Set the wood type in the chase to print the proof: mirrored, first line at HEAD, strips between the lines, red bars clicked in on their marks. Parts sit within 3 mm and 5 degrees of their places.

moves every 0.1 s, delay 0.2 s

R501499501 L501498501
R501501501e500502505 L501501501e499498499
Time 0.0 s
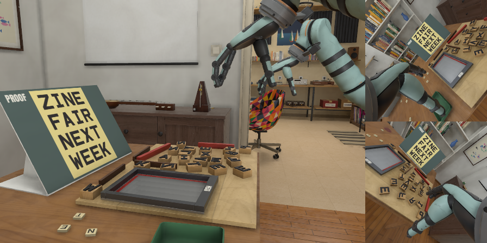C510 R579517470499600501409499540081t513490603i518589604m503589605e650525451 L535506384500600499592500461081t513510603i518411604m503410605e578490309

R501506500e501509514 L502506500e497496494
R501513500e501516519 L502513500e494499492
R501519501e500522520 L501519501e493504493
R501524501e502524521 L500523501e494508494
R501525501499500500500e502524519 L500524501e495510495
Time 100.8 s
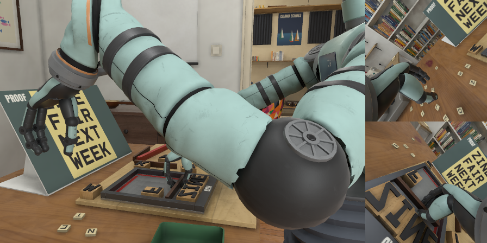C510 R502572420498600503402498522012t514526604i518552605m503551606e551530486 L456530356500600500596500472034t512484605i518437605m503437605e528521308

R503495500
R503487501
R502480501500495500500t500493502 L502497501
R501476502500488500500t500494501e496484512
R499478507499484500500t499502500m500502500
R497483515499483500500t499506500i500501500
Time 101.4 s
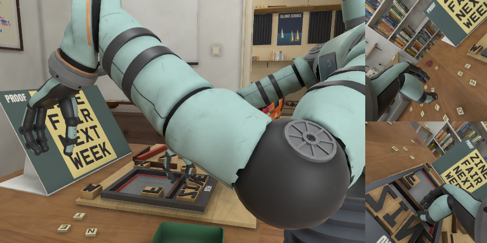C510 R502567420498600503402498518018t514521605i518552605m503551606e550528487 L456530356500600500596500472034t512484605i518437605m503437605e528521308

R496488521500483500500t499507500
R496493524500483499500t499505500
R496496525499482499500
R497498525499482500500t500501499
R497498526500483500500
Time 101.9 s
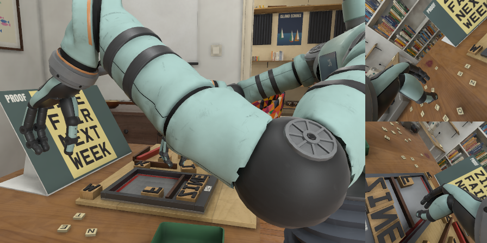C510 R500559429498600502401499486015t513525605i518552605m503552606e553522501 L456530356500600500596500472034t512484605i518437605m503437605e528521308

R497498526500483500500
R496499525500482500500
R496499525500482500500
R496499525500483500500
R496499524500483500500
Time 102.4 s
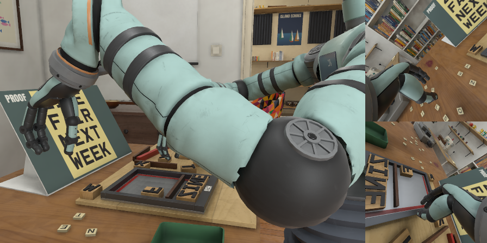C510 R498559442498600501412499453014t513526604i518552605m503552606e561519515 L456530356499600500596500472034t512484605i518437605m503437605e528521308

R496500525500482500500
R496499525500482500500
R496499525500482500500
R496499525500482500500
R496498525500483500500
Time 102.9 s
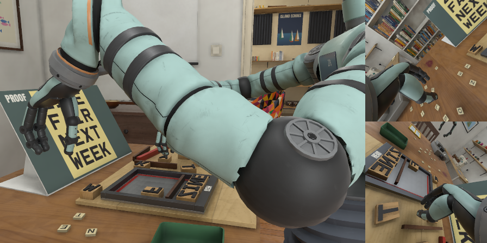C510 R495559456498600500432499427014t513526604i518552605m503552606e566516521 L456530356499600500596500472034t512484605i518437605m503437605e528521308

R497498525500483499500
R497498525500482499500
R497498524500482500500
R497501521501485501500
R497507517501489500500
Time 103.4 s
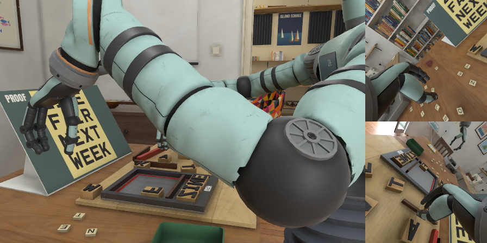C510 R493559470500600498461498408014t513526604i518553605m503552606e566516521 L456530356499600500596500472034t512484605i518437605m503437605e528521308

R499511511500494500500
R500512504
R501508501501500500500
R501503501
hold
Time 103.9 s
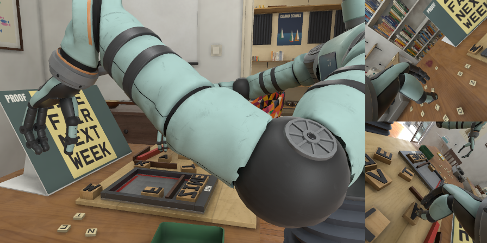C510 R491564478499600498478498403014t513526604i518553605m503553606e564518518 L456530356499600500596500472034t512484605i518437605m503437605e528521308

hold
hold
R501499500t500494500i500506500m500506499
R501501500t500489500i500511500m500511499
R502501500t500484500i500516500m500516500
R502501500t500486500i500514500m500514500
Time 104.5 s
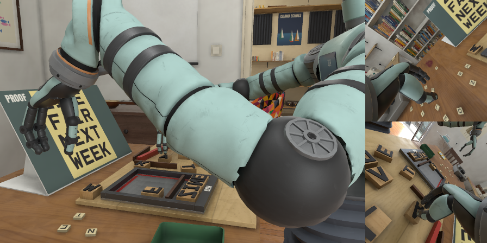C510 R491565478500600499478499403016t513525604i518553605m503553606e564518518 L456530356499600500596500472034t512484605i518437605m503437605e528521308

R502501500
R502502500
R501505500
R501508500
R501508500
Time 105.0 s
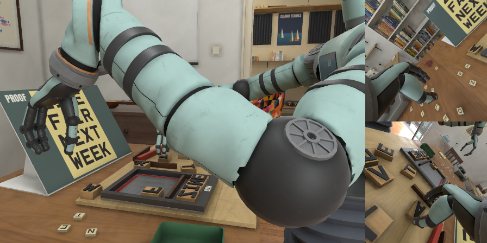C510 R492567478500600499477499403049t513509604i518571605m503571605e564519518 L456530356499600500596500472034t512484605i518437605m503437605e528521308

R501507501
R501504501
hold
hold
hold
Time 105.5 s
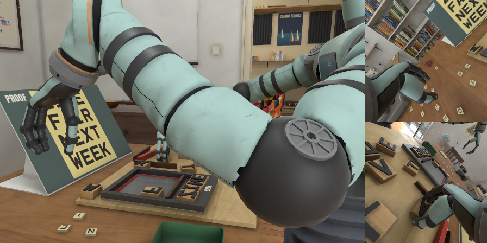C510 R491571478500600499477499403050t513508604i518571605m503571605e564521517 L456530356499600500596500472034t512484605i518437605m503437605e528521308

Rt500506500i500495500m500495500
hold
Rt500506500m500495500
Rt500501500i500499500m500499500
Rt500506500i499496500m500499500
Rt501511498i499493499m500497499
Rt501514498i499491499m500496499
hold
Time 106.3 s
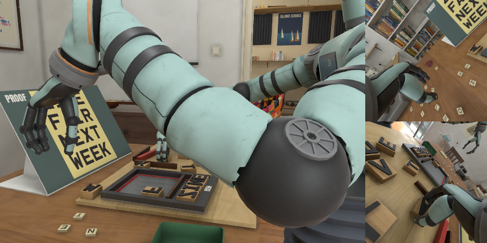C510 R491571478500600499477499403041t513513605i518566606m503567605e564521517 L456530356499600500596500472034t512484605i518437605m503437605e528521308

Rt501513498i500490498m500494499
hold
hold
R502489500
R502480500500501500500
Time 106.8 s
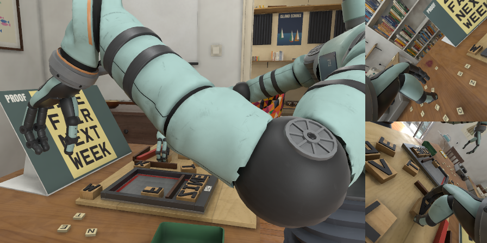C510 R491571478500600499477499403039t513514604i518565605m503566605e564521517 L456530356499600500596500472034t512484605i518437605m503437605e528521308

R502475500500507500500
R501475497499513500500
R500480490500516500500t500514497m500496499
R500486481500517500500
R501493475500518500500
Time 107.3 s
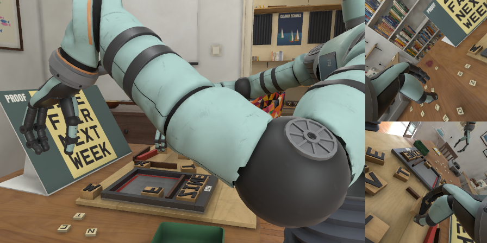C510 R491561477499600499464499407039t513514604i518565605m503566605e566517520 L456530356499600500596500472034t512484605i518437605m503437605e528521308

R501498473500518500500e498496500
R501498473499517501500
R501498474499517501500 L501498500
R501498474500517500500
R501498474500518500500
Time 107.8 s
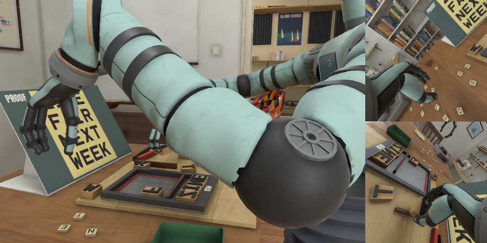C510 R491559463499600500435499424039t512514604i518565605m503566605e566514522 L456530356500600500596500472034t512484605i518437605m503437605e528521308

R500499474499518500500
R500499474499517500500
R501499474500517500500
R502498475500518501500
R501497475500518501500
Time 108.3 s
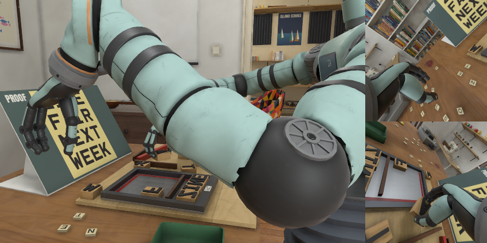C510 R490559448499600500413499450039t512514604i518565605m503566605e560513516 L456530356500600500596500472034t512484605i518437605m503437605e528521308

R500497474500518500500
R500498474500518500500
R501498474500518501500
R502498474500517501500
R501498474500517500500
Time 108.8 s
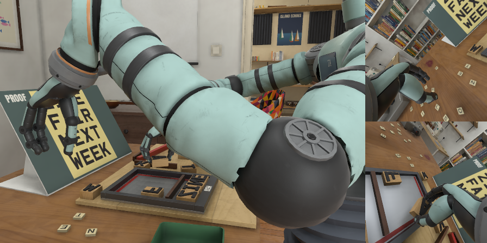C510 R489559433499600500402499482039t512514604i518565605m503566605e552515504 L456530356500600500596500472034t512484605i518437605m503437605e528521308

R501498474500518500500
R501500475500518501500
R501506480500517501500
R501514485500516500500
R501517492500510500500
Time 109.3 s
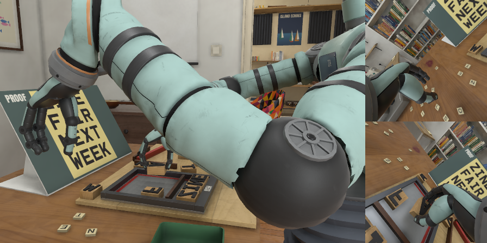C510 R489560419499600501401498516039t512514604i518565605m503566605e545516486 L456530356499600500596500472034t512484605i518437605m503437605e528521308

R502517498
R502513500
R502509500
R501504499
R500500499
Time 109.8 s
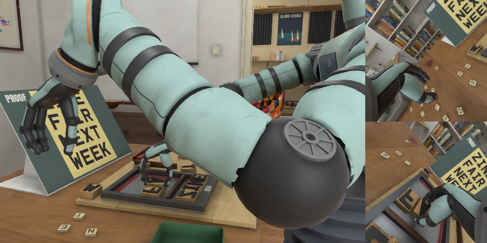C510 R489569416499600501404499528039t512514604i518565605m503566605e545520478 L456530356500600500596500472034t512484605i518437605m503437605e528521308

R500499499
R501499499
R501499499
hold
hold
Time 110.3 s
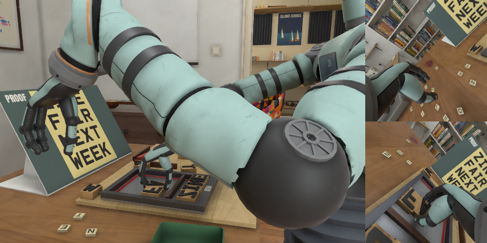C510 R488570415499600501404499528039t512514604i518565605m503566605e545521477 L456530356499600500596500472034t512484605i518437605m503437605e528521308

hold
hold
Rt501507500i500496500m500498500
Rt501500500i501500500m500499500
Rt500499500i500501500m500501500
Rt500499500i500502500m500502500
Rt500498500i500502500m500503500
Rt500498500i500503500m500503500
Rt500497500i500503500
hold
Rt501498500
hold
Rm501501500
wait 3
R502489501e497493501
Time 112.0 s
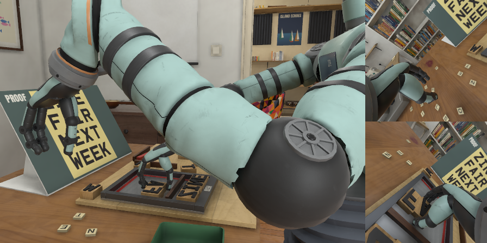C510 R488570415499600501404499528049t513508604i518570605m504570605e545521476 L456530356499600500596500472034t512484605i518437605m503437605e528521308

R502480502
R505475507500495500500
R510475513500490500500
R517483524500487500500
R523493534500485500500
